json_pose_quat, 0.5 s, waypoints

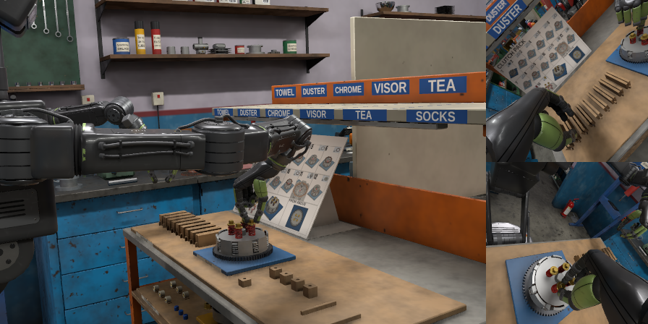R 536 -64 111, 0 0 -100, -64 77 0, 2, tips 15 34 124, 16 57 126, 6 44 74, -10 40 66, -21 39 60. L 448 284 171, -2 -1 -100, -97 25 2, 21, tips 15 -29 125, 24 -65 126, 6 -64 125, -10 -41 66, -21 -39 59. Base. Camera -30 -1052 398, 48 87 -14, 87 -49 -5
{"right": {"position": [0.536, -0.064, 0.111], "rotation": [0.000, 0.342, -0.940, -0.002], "gripper": 0.002, "thumb": [0.015, 0.034, 0.124], "index": [0.016, 0.057, 0.126], "middle": [0.006, 0.044, 0.074], "ring": [-0.010, 0.040, 0.066], "little": [-0.021, 0.039, 0.060]}, "left": {"position": [0.448, 0.284, 0.171], "rotation": [0.011, 0.612, -0.791, -0.002], "gripper": 0.021, "thumb": [0.015, -0.029, 0.125], "index": [0.024, -0.065, 0.126], "middle": [0.006, -0.064, 0.125], "ring": [-0.010, -0.041, 0.066], "little": [-0.021, -0.039, 0.059]}, "base": [0.000, 0.000, 0.000]}

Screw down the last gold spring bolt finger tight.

{"right": {"rotation": [0.001, 0.242, -0.970, -0.002], "gripper": 0.001, "thumb": [0.017, 0.052, 0.118], "index": [0.019, 0.040, 0.119], "middle": [0.007, 0.044, 0.071], "ring": [-0.010, 0.040, 0.063], "little": [-0.021, 0.039, 0.057]}, "left": {"index": [0.024, -0.064, 0.126]}, "base": [0.000, 0.000, -0.001]}
